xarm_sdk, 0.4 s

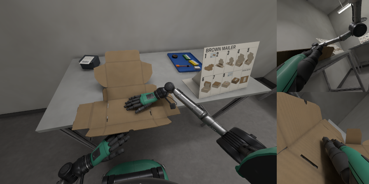R 444 -78 757, -1 31 -95, -9 95 31, 30, tips 56 104 74, 26 143 97, 5 154 101, -18 145 97, -40 123 85. L 243 41 748, 17 -81 -56, -41 46 -79, 27, tips 55 -104 74, 27 -141 100, 4 -150 105, -17 -140 102, -40 -123 85. Base. Head -8 40. Camera 146 -11 1271, 65 -10 -75, -13 -99 2
right.set_servo_cartesian([443.6, -78.5, 757.5, 162.0, 1.0, -175.1])
right.set_gripper_position(261)
right.move_thumb(55.8, 103.9, 74.3)
right.move_index(26.1, 143.1, 97.2)
right.move_middle(4.7, 153.6, 101.5)
right.move_ring(-17.6, 145.1, 97.2)
right.move_little(-40.1, 123.1, 84.8)
left.set_servo_cartesian([243.2, 40.7, 748.4, -125.5, -14.7, -158.1])
left.set_gripper_position(237)
left.move_thumb(55.3, -103.8, 74.3)
left.move_index(26.9, -141.1, 100.0)
left.move_middle(3.7, -150.1, 105.4)
left.move_ring(-17.1, -140.3, 101.6)
left.move_little(-39.7, -122.9, 84.9)
base.move(0.0, 0.0, 0.0)
head.move(-7.6, 40.1)

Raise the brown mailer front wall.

right.set_servo_cartesian([438.9, -81.8, 740.0, 166.9, 0.3, -173.9])
right.set_gripper_position(131)
right.move_thumb(55.8, 103.9, 74.2)
right.move_index(25.1, 136.2, 104.2)
right.move_middle(11.8, 126.7, 123.3)
right.move_ring(-17.4, 143.0, 99.3)
right.move_little(-40.2, 122.2, 84.8)
left.set_servo_cartesian([283.7, 55.9, 776.3, -131.3, -2.7, -154.5])
left.set_gripper_position(257)
left.move_thumb(55.3, -103.7, 74.4)
left.move_index(26.5, -144.1, 95.9)
left.move_middle(4.4, -153.5, 101.1)
left.move_ring(-17.7, -145.4, 96.5)
left.move_little(-39.6, -122.2, 85.7)
base.move(-0.1, -0.2, 0.0)
